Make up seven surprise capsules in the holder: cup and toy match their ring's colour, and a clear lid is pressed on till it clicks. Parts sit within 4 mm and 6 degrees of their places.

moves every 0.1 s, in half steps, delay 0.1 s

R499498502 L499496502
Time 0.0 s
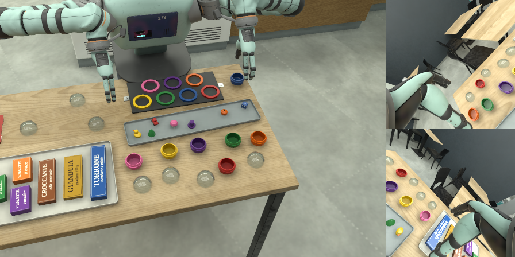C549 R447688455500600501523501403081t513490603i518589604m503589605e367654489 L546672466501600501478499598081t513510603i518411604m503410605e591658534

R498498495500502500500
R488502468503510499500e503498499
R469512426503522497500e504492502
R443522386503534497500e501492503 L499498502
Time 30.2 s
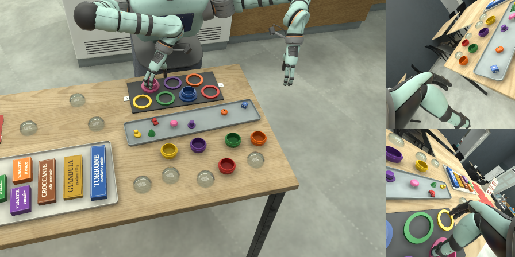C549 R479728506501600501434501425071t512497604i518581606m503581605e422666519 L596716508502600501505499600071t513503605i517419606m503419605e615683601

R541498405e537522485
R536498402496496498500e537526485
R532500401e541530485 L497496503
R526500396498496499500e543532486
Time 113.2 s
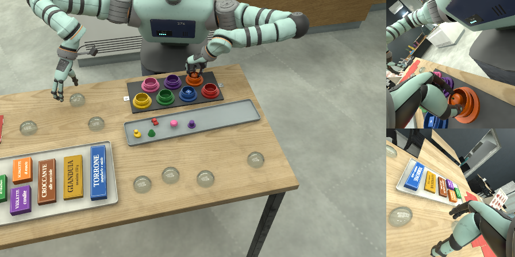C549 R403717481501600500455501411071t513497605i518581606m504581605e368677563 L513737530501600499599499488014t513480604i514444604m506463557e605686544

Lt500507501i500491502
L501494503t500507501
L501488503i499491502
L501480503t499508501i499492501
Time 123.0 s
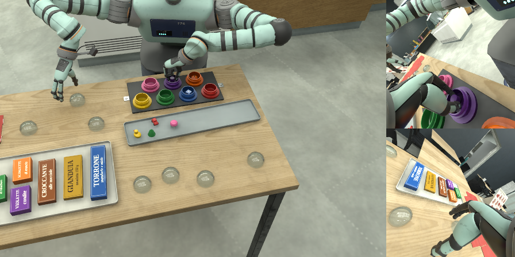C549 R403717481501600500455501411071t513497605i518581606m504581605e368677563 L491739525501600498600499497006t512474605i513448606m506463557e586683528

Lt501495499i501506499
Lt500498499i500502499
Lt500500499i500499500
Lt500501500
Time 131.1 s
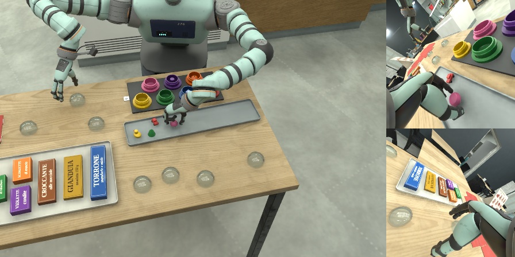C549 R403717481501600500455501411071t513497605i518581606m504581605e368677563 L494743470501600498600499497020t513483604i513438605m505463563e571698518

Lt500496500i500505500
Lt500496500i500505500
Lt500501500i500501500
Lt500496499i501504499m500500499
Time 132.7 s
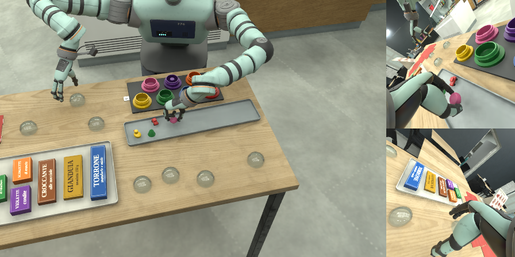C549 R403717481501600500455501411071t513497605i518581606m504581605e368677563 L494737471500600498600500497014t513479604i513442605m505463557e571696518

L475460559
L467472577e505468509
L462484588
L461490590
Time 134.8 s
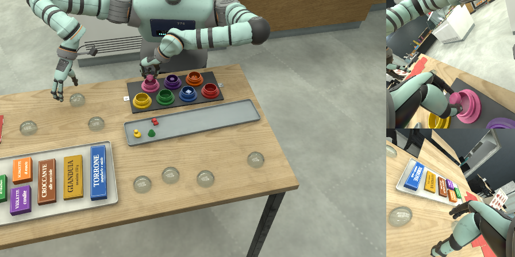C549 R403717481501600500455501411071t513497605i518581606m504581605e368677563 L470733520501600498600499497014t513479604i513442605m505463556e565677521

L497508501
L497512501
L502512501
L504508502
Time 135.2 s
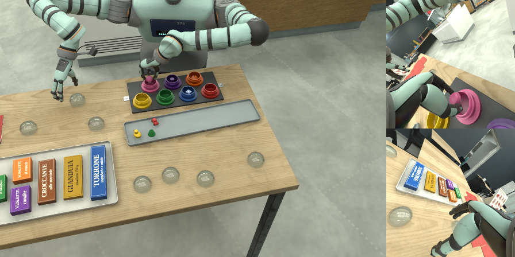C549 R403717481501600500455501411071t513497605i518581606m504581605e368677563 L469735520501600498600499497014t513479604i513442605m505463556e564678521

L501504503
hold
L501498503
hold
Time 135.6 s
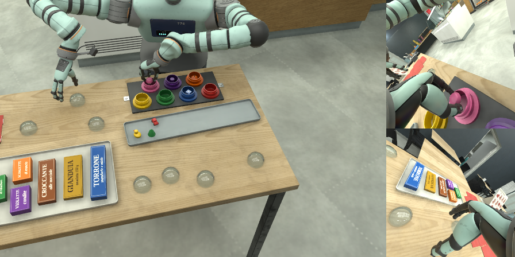C549 R403717481501600500455501411071t513497605i518581606m504581605e368677563 L469737520501600498600499497014t513479604i513442605m505463556e563679520

hold
Lt500498500i500502500
Lt500499500i500501500
Lt500501500i500499500
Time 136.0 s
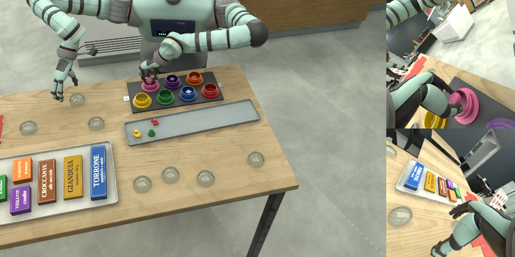C549 R403717481501600500455501411071t513497605i518581606m504581605e368677563 L469737520500600498600499497014t513479605i513442605m505463556e564679520

Lt500502500i500498500
hold
hold
Lt500501500i500499500
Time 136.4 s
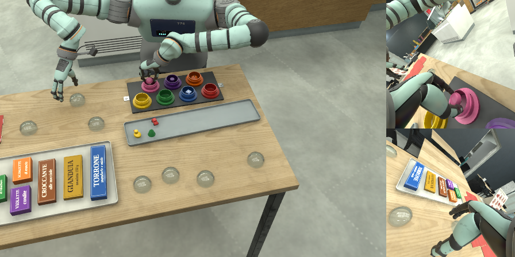C549 R403717481501600500455501411071t513497605i518581606m504581605e368677563 L469737520501600498600499497017t513481605i513440605m505463556e564679520

Lt500501500m500500503
L501494503m500500504
L503490503m500500504
L504482502m500500503
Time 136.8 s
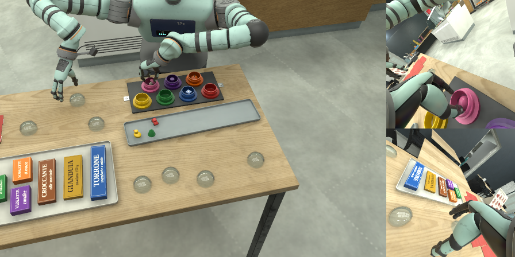C549 R403717481501600500455501411071t513497605i518581606m504581605e368677563 L469736520501600498600499497018t513482605i513440605m505463560e563679520

L502474501
L501472503
L501478503m500500501
L502486501
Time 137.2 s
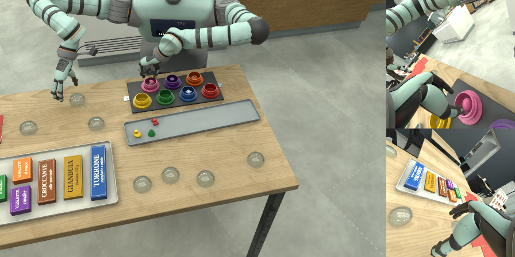C549 R403717481501600500455501411071t513497605i518581606m504581605e368677563 L469732520501600498600499497018t513482605i513440605m506464562e564677521

hold
hold
hold
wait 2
L503498503500496500500
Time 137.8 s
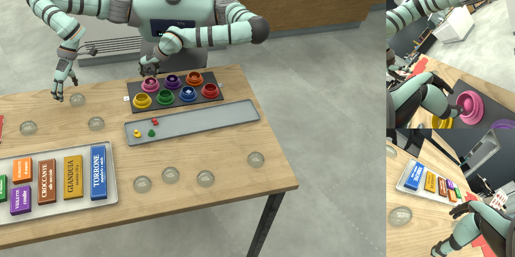C549 R403717481501600500455501411071t513497605i518581606m504581605e368677563 L469731520501600498600499497018t513482605i513440605m506464562e564677521

L503498503500492500500
L501496503500488500500
L501496503500480500500
L503496503500474500500
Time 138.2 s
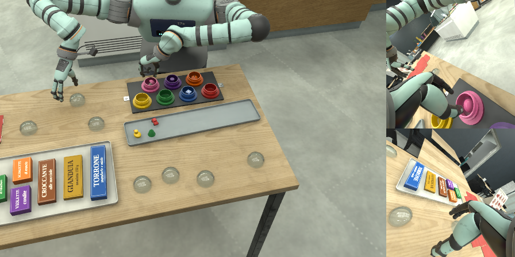C549 R403717481501600500455501411071t513497605i518581606m504581605e368677563 L469731520501600499600499504018t513482605i513440605m506464562e564675522

L503496503500468500500
L503498503500464500500
L503498503500464500500
L503498503500466500500e479466517
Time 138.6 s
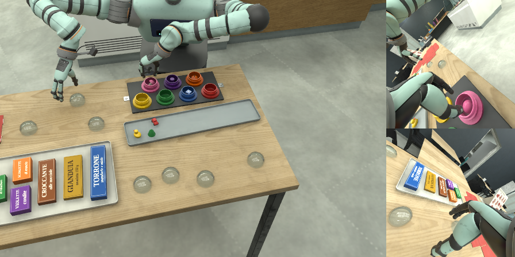C549 R403717481501600500455501411071t513497605i518581606m504581605e368677563 L469731520501600499597499526018t513482605i513440605m506464562e562668525

L504498502498468499500
L502496501498474499500
L501496503500480500500
L503498503499486502500
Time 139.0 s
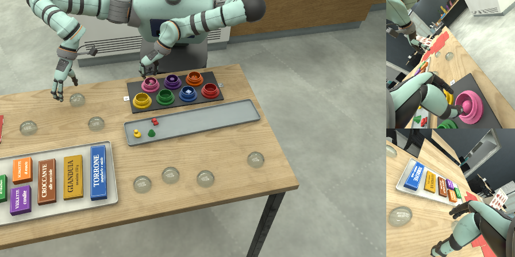C549 R403717481501600500455501411071t513497605i518581606m504581605e368677563 L470731521502600499587499550018t513482605i513440605m506464562e559660529

L504498502500492500500
L501496503500496500500
L501496503
hold
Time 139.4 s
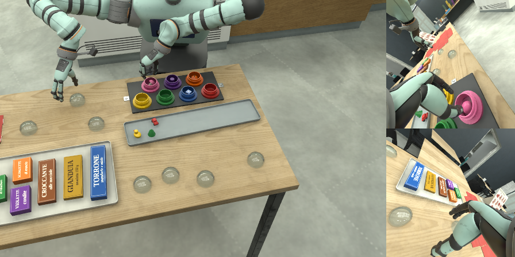C549 R403717481501600500455501411071t513497605i518581606m504581605e368677563 L470731521501600499584499555018t513482605i513440605m506464562e557659530

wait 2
L501498503500504500500
L501498503500508500500
L502496501500512500500
L502496501500516500500
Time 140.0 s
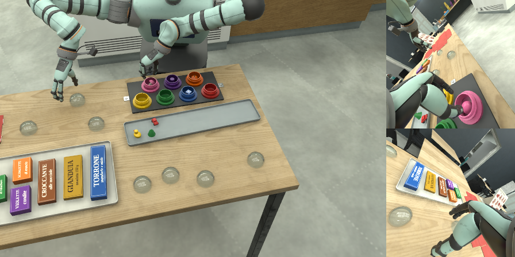C549 R403717481501600500455501411071t513497605i518581606m504581605e368677563 L470731521501600499585499553018t513482605i513440605m506464562e558660529

L504498502500522500500
L503498503500530500500
L502498501500534500500
L502498501499534502500
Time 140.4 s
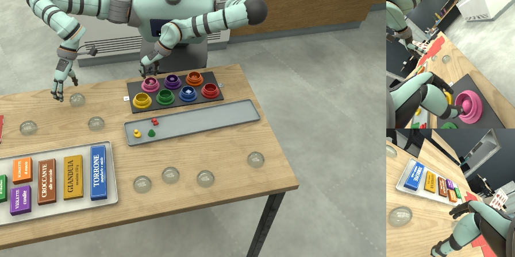C549 R403717481501600500455501411071t513497605i518581606m504581605e368677563 L470731521502600499593499536018t513482605i513440605m506464562e561663527

L502498501499534502500
L502498501500534500500
L503498503500534500500
L503498503500534500500
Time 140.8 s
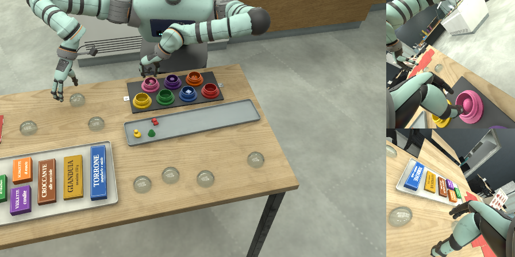C549 R403717481501600500455501411071t513497605i518581606m504581605e368677563 L470731520501600498599499511018t513482605i513440605m506464562e564671524

L501496503500534500500
L501498503500534500500
L502498501500532500500
L502498501500530500500
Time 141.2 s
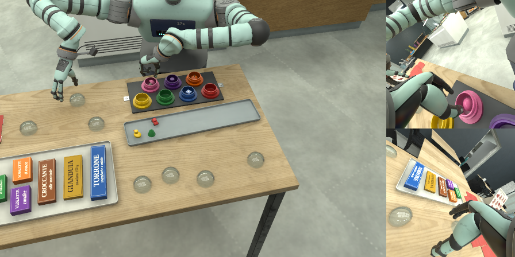C549 R403717481501600500455501411071t513497605i518581606m504581605e368677563 L469731520501600498599499484018t513482605i513440605m506464562e564679520

L501498503500524500500
L501498503500516500500
L503496503500512500500
L501496503500508500500
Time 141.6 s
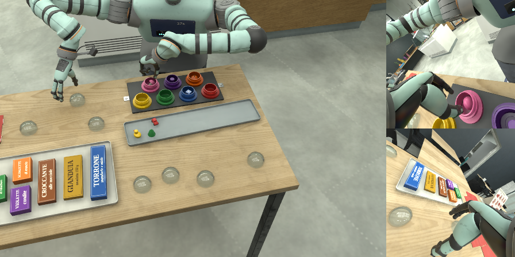C549 R403717481501600500455501411071t513497605i518581606m504581605e368677563 L469731520500600498594499466018t513482605i513440605m506464562e563684518

L502498501500504500500
hold
hold
hold
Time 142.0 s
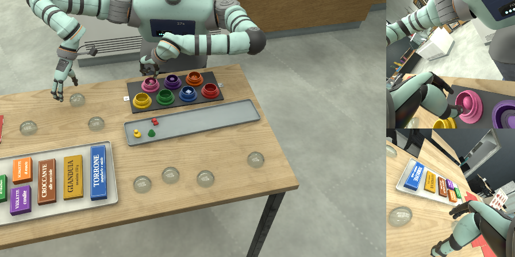C549 R403717481501600500455501411071t513497605i518581606m504581605e368677563 L469731520500600499593499463018t513482605i513440605m506464562e562685518

hold
L493498501
L481498498e477498497
L465496491
L447496486
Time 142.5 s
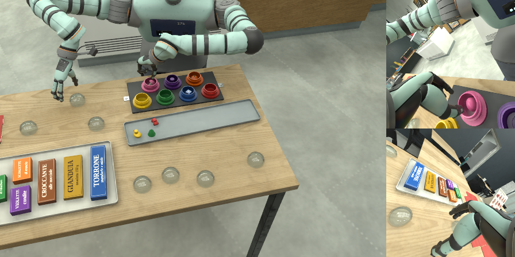C549 R403717481501600500455501411071t513497605i518581606m504581605e368677563 L466731519500600499593499463018t513482605i513440605m506464562e560685518

L431498483
L424496480
L432496481
L445496487
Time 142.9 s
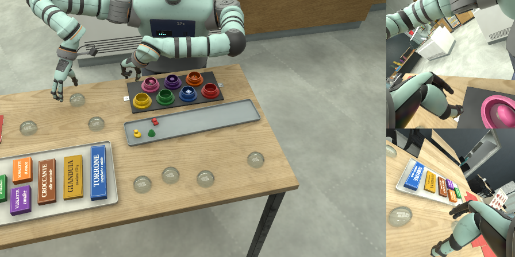C549 R403717481501600500455501411071t513497605i518581606m504581605e368677563 L451731514501600499593499462018t513482605i513440605m506464562e545686516

L464496493
L480496496
L492496499
hold
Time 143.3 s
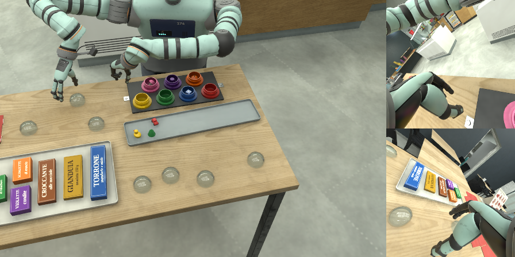C549 R403717481501600500455501411071t513497605i518581606m504581605e368677563 L443731512501600499593499463018t513482605i513440605m506464562e535688517

hold
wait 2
Lt504499500i500497500m500500501
Lt523489498i500482499m499500512
Lt540470488i503461492m497475538
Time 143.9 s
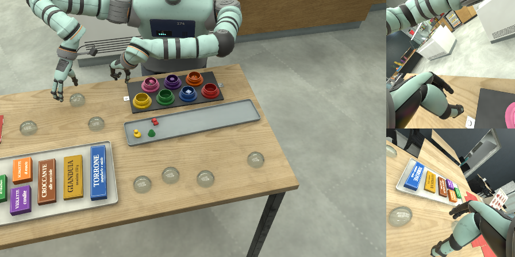C549 R403717481501600500455501411071t513497605i518581606m504581605e368677563 L443731512500600498593499463018t516481605i513437605m505464563e535688517

Lt539455474i508450480m498431536
Lt517447464i507461479m499415511
Lt496457467i506482487m501437488
Lt487474481i504493493
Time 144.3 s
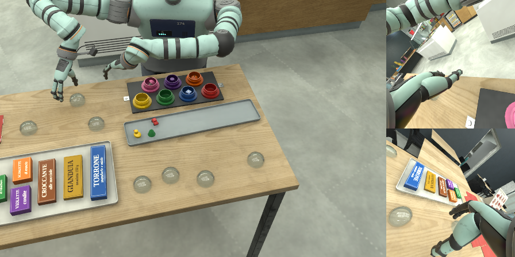C549 R403717481501600500455501411071t513497605i518581606m504581605e368677563 L443731512500600498593499463031t561431575i519385587m503390600e535688517

Lt490489492i502496496m500491492
Lt494496499m500494494
L506498502
L514498504e513498499
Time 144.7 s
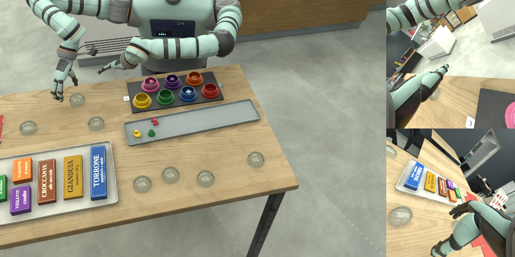C549 R403717481501600500455501411071t513497605i518581606m504581605e368677563 L443731512500600498593499463024t548413562i522379582m504373587e535688517

L531496505499498502500i500500499e528494497
L547496507
L566496509500496500500i500500499
L581496509501494498500
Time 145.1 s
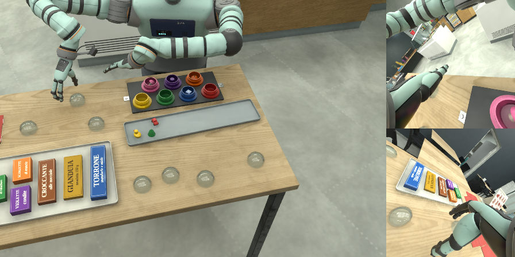C549 R403717481501600500455501411071t513497605i518581606m504581605e368676563 L451731513499600498593500464024t547413563i522380581m504372586e542686517

L590498509501496498500
L593498512501496498500e589496510
L592498514501494498500e589496517
L587500511e581502520
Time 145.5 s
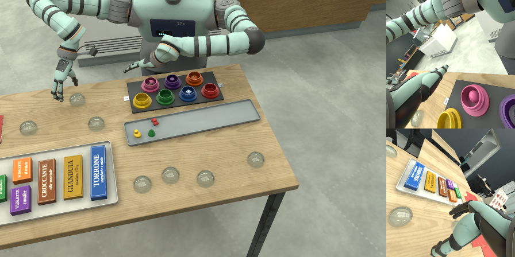C549 R403717481501600500455501411071t513497605i518581606m504581605e368677563 L468731515500600498594499467025t547413563i522380581m504372586e561685518

L578502510503496499500e573502523
L571504511503496499500
L561510509501496498500
L551518507
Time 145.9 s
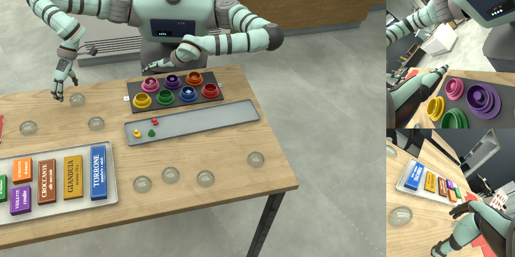C549 R403717481501600500455501411071t513497605i518581606m504581605e368677563 L485732517500600498596500471025t547413563i522380581m504372586e578685523

L535522504501498498500
L518520503
L506520502
L501518503
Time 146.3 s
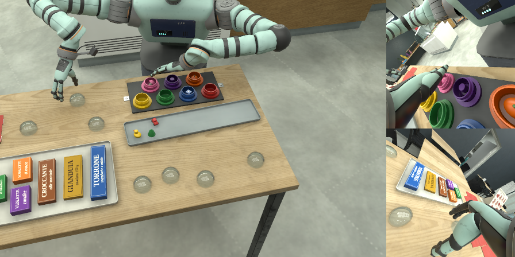C549 R403717481501600500455501411071t513497605i518581606m504581605e368677563 L493738518500600498596499472025t547413563i522380581m504372586e586688526

L502516501
L502516501
L501514503
L501510503
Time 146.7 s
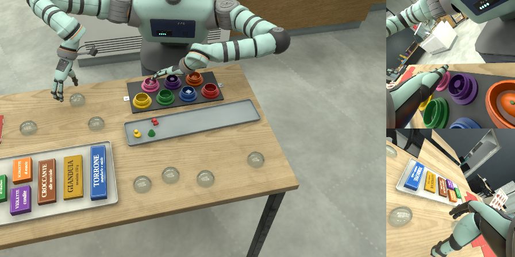C549 R403717481501600500455501411071t513497605i518581606m504581605e368677563 L493741518501600498596499472025t547413563i522380581m504372586e586690526

hold
hold
L500500500
Lm499503504
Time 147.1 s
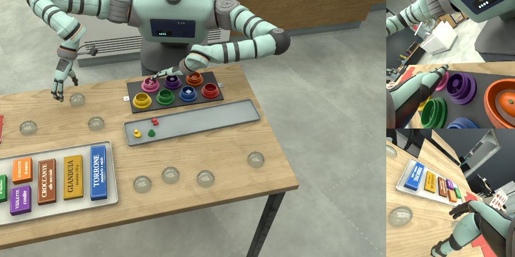C549 R403717481501600500455501411071t513497605i518581606m504581605e368677563 L493743518500600498596500472026t547413563i522380581m504369583e586691526

hold
Lm499504505
Lm499503504
L498498499
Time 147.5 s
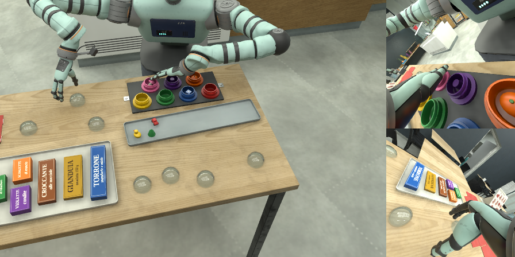C549 R403717481501600500455501411071t513497605i518581606m504581605e368677563 L493743518500600498596500472026t547413563i522380581m504369583e586691525

L494498498m498503504
L494496498m498504504
L496496498m498505505
L494498498m498504504
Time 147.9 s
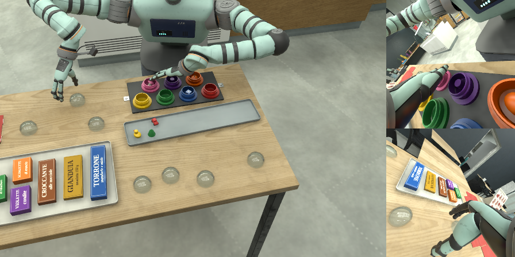C549 R403717481501600500455501411071t513497605i518581606m504581605e368677563 L492743517500600498596500472025t547413563i522380581m504370584e585691525

L494498498m498505505
L497500497
L497500497
L494500498m499505505
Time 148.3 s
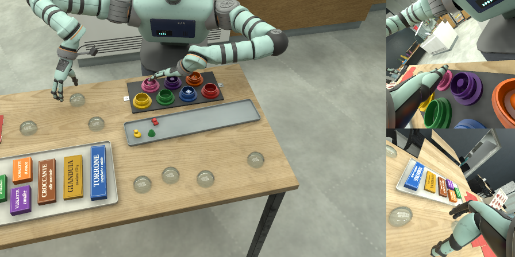C549 R403717481501600500455501411071t513497605i518581606m504581605e368677563 L491742517499600498596500472025t547413563i522380581m503371585e584691524

L494500498m500505506
L496500498m501506506
L496500498
L496500498m501505506
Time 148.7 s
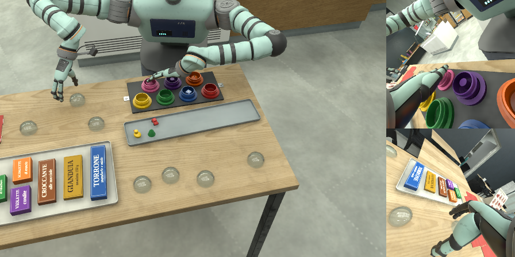C549 R403717481501600500455501411071t513497605i518581606m504581605e368677563 L490742516499600498596500472025t547413563i522380581m502371585e582692524

L498500499m502505505
L500498500m502505506
Lm502505505
L501498503
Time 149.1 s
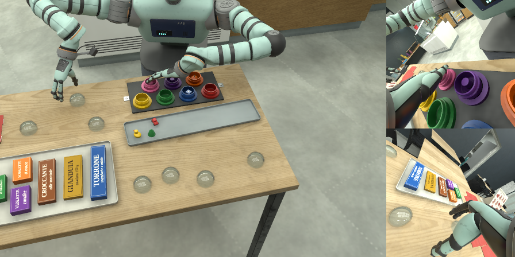C549 R403717481501600500455501411071t513497605i518581606m504581605e368677563 L489742515500600498596500472023t547413563i522380581m503374589e581692523

Lm501502502
Lm501501501
hold
L501498503500500500500m501500500
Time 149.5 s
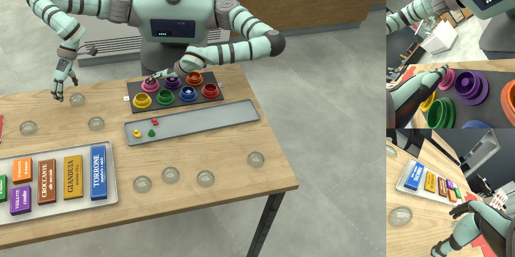C549 R403717481501600500455501411071t513497605i518581606m504581605e368677563 L489742515500600498596499472023t547413563i522380581m504374589e581691523

L501494503
L501490503m501499499
L499480502m500498498
L498470504m499497497
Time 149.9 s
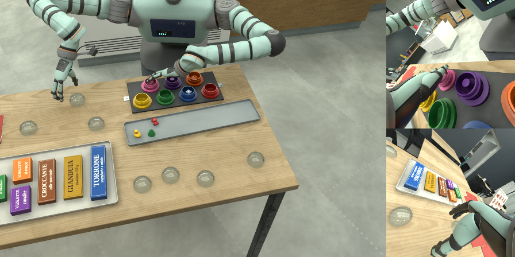C549 R403717481501600500455501411071t513497605i518581606m504581605e368677563 L489741515500600498596499472023t547413563i522380581m505374589e581691523

L486468507m499498498
L462472512e464480489
L445478517
L442480518
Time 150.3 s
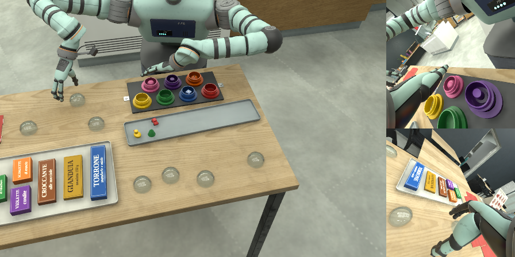C549 R403717481501600500455501411071t513497605i518581606m504581605e368677563 L483735517500600498596499472025t547413563i522380581m504371586e577687522

L449480517
L459484515
L470488513
L481490509
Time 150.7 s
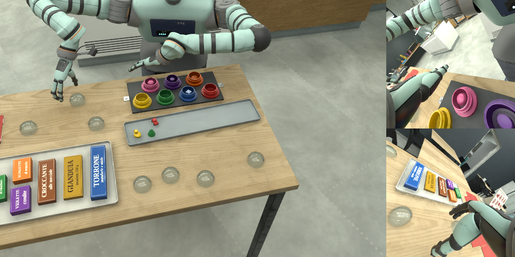C549 R403717481501600500455501411071t513497605i518581606m504581605e368677563 L472732520501600498596499472025t547413563i522380581m504371586e566683519

L491492505
hold
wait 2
L501498503
hold
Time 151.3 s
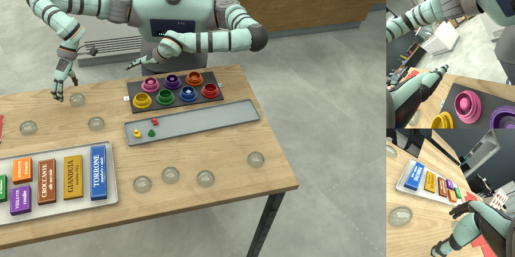C549 R403717481501600500455501411071t513497605i518581606m504581605e368677563 L470731520500600498596499472025t547413563i522380581m504371586e564683519

hold
Li500500501
Lt509506503i499504505m500506506
Lt519527517i495513513m499536519
Lt511553532i492521517m500576508
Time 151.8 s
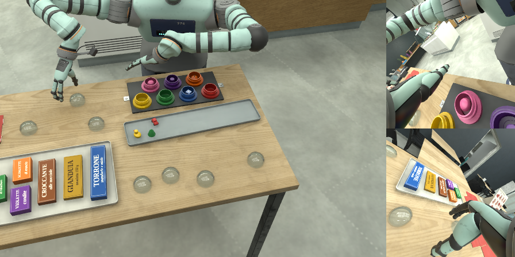C549 R403717481501600500455501411071t513497605i518581606m504581605e368677563 L470731520500600498596499472025t549414563i522380582m504373587e564683519

Lt483572538i493524516m501579475
Lt451573525i495520511m502551460
Lt455548510
Lt471526499i499505502
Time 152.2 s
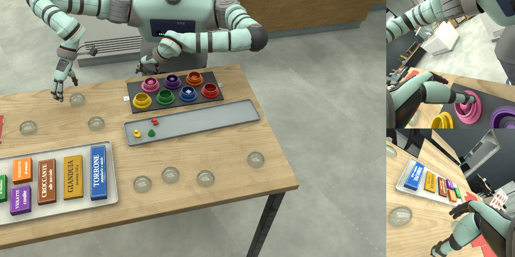C549 R403717481501600500455501411071t513497605i518581606m504581605e368677563 L470731520500600498596499472039t543485604i514406602m504460576e564683519

Lm500501495
L502496501t495498500i500503501
L503492497500496500500t498489501i500508502
L505488489500492500500t499487500i500511501
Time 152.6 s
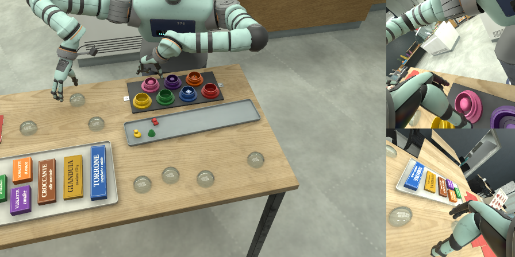C549 R403717481501600500455501411071t513497605i518581606m504581605e368677563 L470731520500600498596499473056t513507604i513413604m505463563e564683519

L507488475500486500500t500489500i500512501
L509488460500480500500t500490500i500511500
L509490443500474500500t500488500i500511500e505490504
L511492429500468500500t500490500i500510500
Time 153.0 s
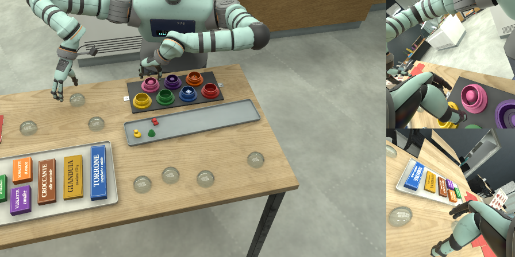C549 R403717481501600500455501411071t513497605i518581606m504581605e368677563 L471729513501600499599499485033t513492605i513428606m505463563e565681520

L514494423497464501500t500497500i500506500
L515496419497462501500t500499500i500505500
L513496419498462499500t500501500i500501500
L513500420498462499500t500496499i500506499m500500498
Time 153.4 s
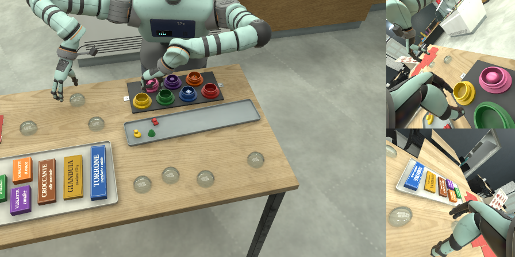C549 R403717481501600500455501411071t513497605i518581606m504581605e368677563 L474728495501600499599499513023t513486605i513436606m505464563e566679521

L513502425497464501500t500498500i500502500m500500499
L512504431497468501500t500498500i500504500e482498497
L510508446498472499500i500499500e482500497
L507510459500478500500e486506496
